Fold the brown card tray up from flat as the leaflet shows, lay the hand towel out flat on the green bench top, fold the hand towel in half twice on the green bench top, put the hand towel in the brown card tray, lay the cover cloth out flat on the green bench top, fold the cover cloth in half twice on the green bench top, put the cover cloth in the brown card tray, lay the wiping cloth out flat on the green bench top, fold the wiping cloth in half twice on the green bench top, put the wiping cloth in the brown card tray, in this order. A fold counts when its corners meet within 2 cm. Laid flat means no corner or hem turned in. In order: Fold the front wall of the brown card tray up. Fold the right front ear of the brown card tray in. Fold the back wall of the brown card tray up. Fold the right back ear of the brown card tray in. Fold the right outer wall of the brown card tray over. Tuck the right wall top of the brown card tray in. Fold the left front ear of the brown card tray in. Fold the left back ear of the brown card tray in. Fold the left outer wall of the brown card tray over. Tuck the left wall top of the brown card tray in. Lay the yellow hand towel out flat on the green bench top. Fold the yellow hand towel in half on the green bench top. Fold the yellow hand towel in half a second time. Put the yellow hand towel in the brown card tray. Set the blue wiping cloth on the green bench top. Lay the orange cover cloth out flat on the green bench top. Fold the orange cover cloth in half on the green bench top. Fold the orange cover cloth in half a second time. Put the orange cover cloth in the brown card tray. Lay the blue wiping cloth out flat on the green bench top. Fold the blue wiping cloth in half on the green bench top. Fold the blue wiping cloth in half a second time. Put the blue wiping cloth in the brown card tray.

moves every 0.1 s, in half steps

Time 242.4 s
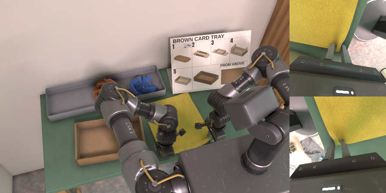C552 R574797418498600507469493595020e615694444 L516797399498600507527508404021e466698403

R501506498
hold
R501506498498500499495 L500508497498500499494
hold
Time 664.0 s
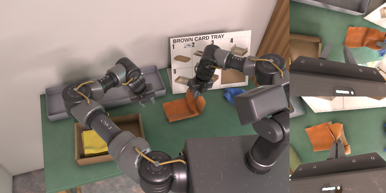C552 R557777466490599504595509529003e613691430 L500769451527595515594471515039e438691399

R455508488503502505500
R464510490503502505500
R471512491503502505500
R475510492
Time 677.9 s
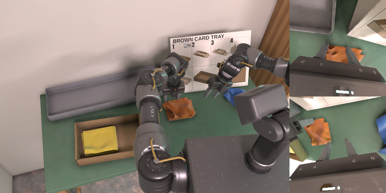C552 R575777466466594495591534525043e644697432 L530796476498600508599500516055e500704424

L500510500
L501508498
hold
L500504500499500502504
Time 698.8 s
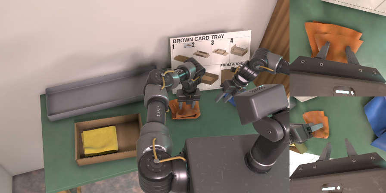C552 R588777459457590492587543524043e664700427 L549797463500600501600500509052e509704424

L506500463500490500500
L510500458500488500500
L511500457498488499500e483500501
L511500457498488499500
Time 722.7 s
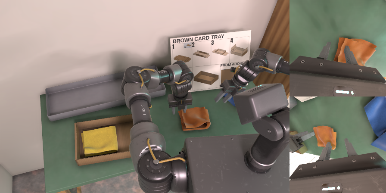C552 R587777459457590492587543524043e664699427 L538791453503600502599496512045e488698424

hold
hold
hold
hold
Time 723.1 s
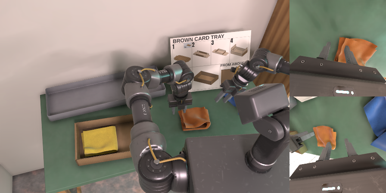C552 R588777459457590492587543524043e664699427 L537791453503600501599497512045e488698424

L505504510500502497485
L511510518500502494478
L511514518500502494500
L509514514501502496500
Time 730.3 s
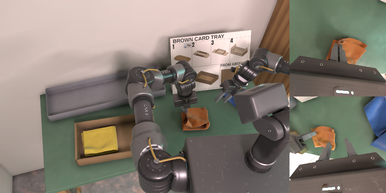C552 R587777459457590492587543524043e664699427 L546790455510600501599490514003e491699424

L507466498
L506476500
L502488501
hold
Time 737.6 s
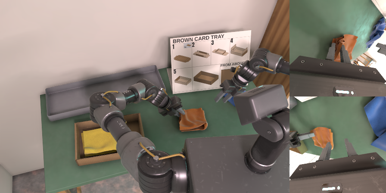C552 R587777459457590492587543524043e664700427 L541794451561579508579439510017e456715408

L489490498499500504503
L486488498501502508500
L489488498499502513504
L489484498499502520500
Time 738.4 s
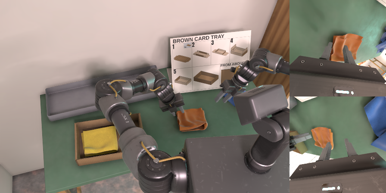C552 R587777459457590492587543524043e664700427 L537789450537593505592463509036e462705414

L506500502495502536504
L509502502495502533500e580468536
L511502502496502529500
L511502502497502521500
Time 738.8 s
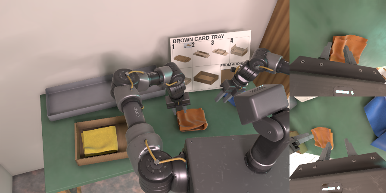C552 R587777459457590492587543524043e664700427 L539789451516599502598484509040e477699421

L510504501498500517500
L506502500499500510500
L503502500499500504505
L499500502
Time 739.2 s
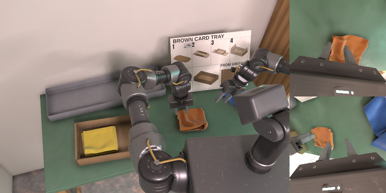C552 R587777459457590492587543524043e664700427 L540790451510599501599490509040e484698423

hold
hold
L500500500500500500497
hold
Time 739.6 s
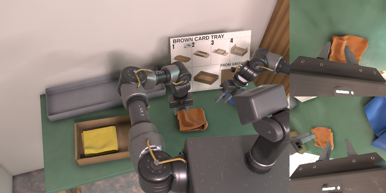C552 R587777459457590492587543524043e664700427 L540790451510599501599490509042e484698423

hold
hold
L511496494500500503500
L523490486500500506500
L540488479501500508500
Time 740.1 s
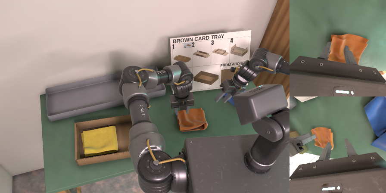C552 R587777459457590492587543524043e664700427 L541790451509600501599491509042e487697424

L549492477501500508503
L554496475501500508500
L552500477499500507500
L545514481498500506496
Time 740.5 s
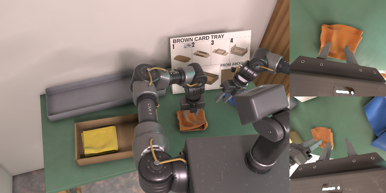C552 R587777459457590492587543524043e664700427 L552788445503600501600497509045e498697425

L537528485499500504500
L527536487
L519534490500500503506
L511526494
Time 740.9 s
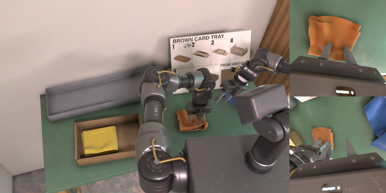C552 R587777459457590492587543524043e664700427 L558795443500600500600500509041e506701425

L503516497500500500500
L498510499
L497506500
hold
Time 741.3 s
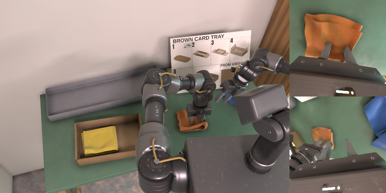C552 R587777459457590492587543524043e664700427 L559797442500600500600500509041e507703424

L500502500
L498502499500496500500
L498502496500490500500
L497502495500486500500
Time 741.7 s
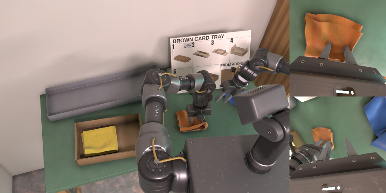C552 R587777459457590492587543524043e664700427 L559797442500600500599500513041e506703424

L497502495500484500500
L497502495500482500500
L498502493500480500500
L498502493500480500500
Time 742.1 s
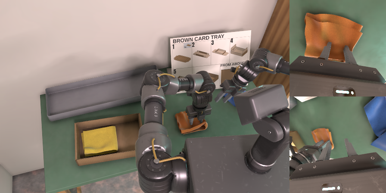C552 R587777459457590492587543524043e664700427 L558797441500600501597500524041e505704424

L497502492498478499500
L497502492498474499500e496492502
L496502489500474500500e500484503
L498502493500484500500
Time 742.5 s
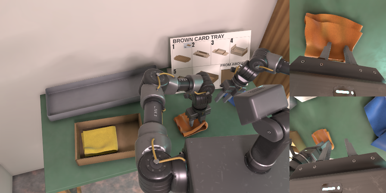C552 R587777459457590492587543524043e664700427 L558797440500600501591500541041e505703424

hold
hold
hold
L498502496500486500500
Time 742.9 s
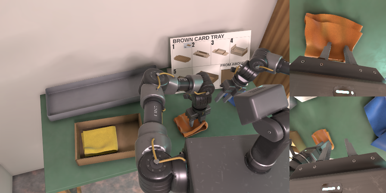C552 R587777459457590492587543524043e664700427 L558797440500600500591500542041e504703425

L497502492500474500500
L495502488499466502500
L495502488500464500500e494498500
L495502488500462500500e496490502
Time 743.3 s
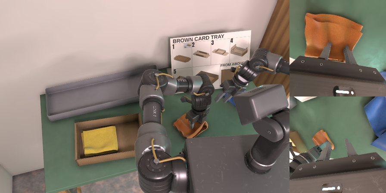C552 R587777459457590492587543524043e664700427 L557797438500600501578500562041e503704424

L494502489498460499500
L493502486498458499500
L493502486500458500500e490506499
L493502486500460500500e497492500
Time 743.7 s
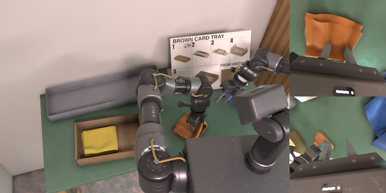C552 R587777459457590492587543524043e664700427 L556797435500600500558500582041e501704424

L495502485500458500500
L495502485497458500500e494498500
L496502486498460499500
L494502489500462500500
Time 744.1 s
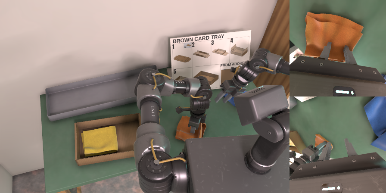C552 R587777459457590492587543524043e664700427 L555797432501600500533500594041e500703424

L495502488500462500500e493500499
L494502489499464502500e499488502
L495500488500468500500
L496502489500470500500
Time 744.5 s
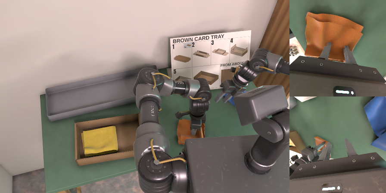C552 R587777459457590492587543524043e664700427 L554797430500600500509500600041e499702425

L495502490498470499500
L495502493498474499500
L495502493500476500500
L498502493499478502500
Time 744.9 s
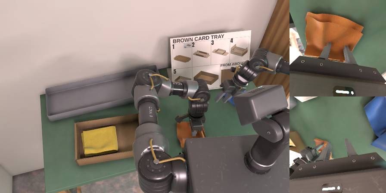C552 R587777459457590492587543524043e664700427 L553797429501600500491500600041e498704424

L498502493499480502500
L498502493500484500500e500496500
L498502493500484500500
L497502495500484500500e502486501
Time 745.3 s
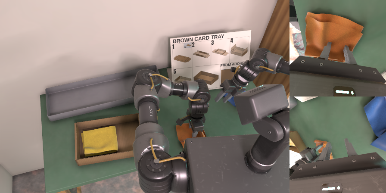C552 R587777459457590492587543524043e664700427 L553797428500600500479500598041e497704424

L498502496500486500500
hold
hold
hold
R508498499 L507502498498496499500
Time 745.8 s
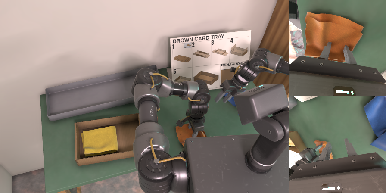C552 R587777459457590492587543524043e664700427 L553797427500600500474500597041e498702424

R518496500 L514502496498494499500
R531496501501500498500 L522502496500492500500
R538496502501500496500 L531502495500490500500e530500502
R547496501501500496500 L538502496500488500500
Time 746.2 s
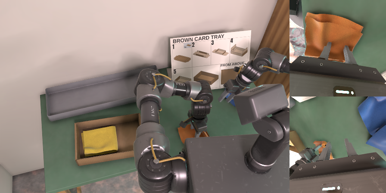C552 R593776459458591493587542524043e668699426 L556797427500600500469500595041e501703424

R552494501501500496500 L544502496500486500500
R557490502502500494500 L549502495498484499500
R561490503501500493500 L551502494498484499500
R561492500501500493500 L548500494500484500500
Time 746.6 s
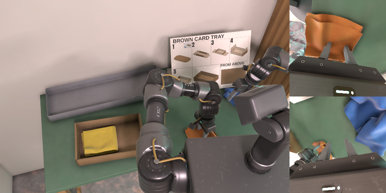C552 R604774459462592494589538524043e675696423 L565797426501600499459501591041e510704424

R558494500 L545500494500484500500
R550492501501500496500 L540500497500486500500e538498496
R544492501501500496500 L532500496500488500500
R534494500501500496500 L527500497500492500500e528486498
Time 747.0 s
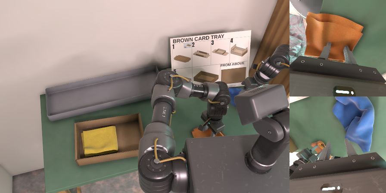C552 R615773459465593494590535525043e681694421 L573797425500600500450500587041e518704423

R527498500500500497500 L520500499500492497500
R513498501 L513500501
L503500500500498500500
hold
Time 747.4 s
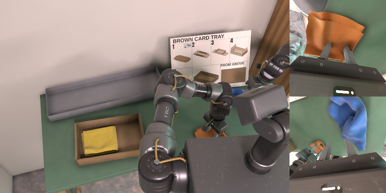C552 R618772460466594494591535525043e682693420 L576797425501600500447501585041e520703423

R500500500
hold
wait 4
L500502497
L500502494
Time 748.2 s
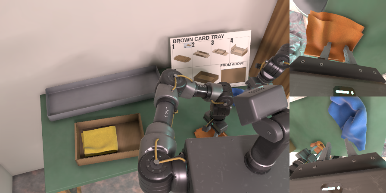C552 R618772460466594494591534525043e682693420 L576797425501600500447501585041e520703423

L501502493
L502500491
L502490494e503488500
L500480497
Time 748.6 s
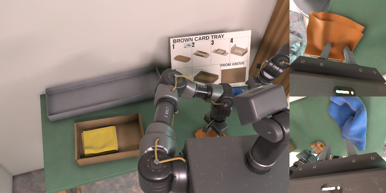C552 R618772460466594494591534525043e682693420 L576797423501600500447501585041e521703423

L500474500
L498476499
L500478500
L500482500
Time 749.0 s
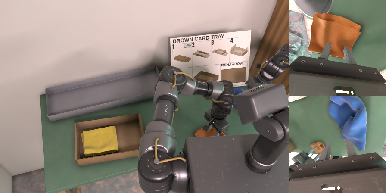C552 R618772460466594494591534525043e682693420 L576792423501600500447501585041e520699424

L501486498501502498500
L501488496503506497500
L499490492504508495500
L499490489504512495500
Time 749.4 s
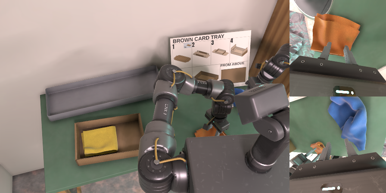C552 R618772460466594494591534525043e682693420 L576789422502600501450500586041e519697424

L500490484508516494500
L500488482509522492505
L498490477514526491500
L498492475515530489500
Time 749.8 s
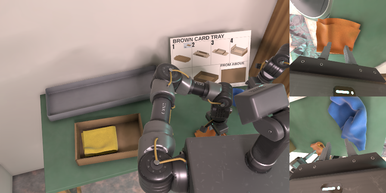C552 R618772460466594494591534525043e682693420 L576787420507600506460497592041e515696425

L499494470518532489500
L498494469518534492500e490494502
L499496470519534493500
L500500473518532494500
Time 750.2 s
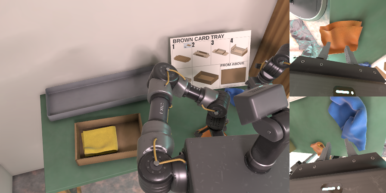C552 R618773460466594494591534525043e682693420 L576786413517597517484486598046e513696425

L497500473520532496500
L494502473521532497500
L492500472521534497500
L491502471521534500500
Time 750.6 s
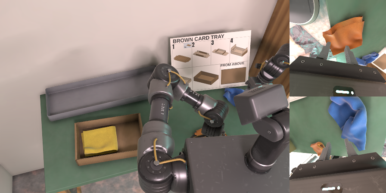C552 R618772460466594494591534525043e682693420 L575786408525593526506472596046e514697425

L490502472523534501500
L491502474523532504504
L493502475521530503500
L493502478521528503500e543500493
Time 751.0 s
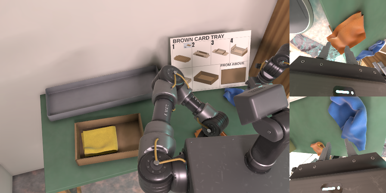C552 R618772460466594494591534525043e682693420 L573786402530589534528458586047e519699424

L493504478520526504500
L493502481520524504500
L495502485516520503500e557492483
Re499492502 L495504488514516502500
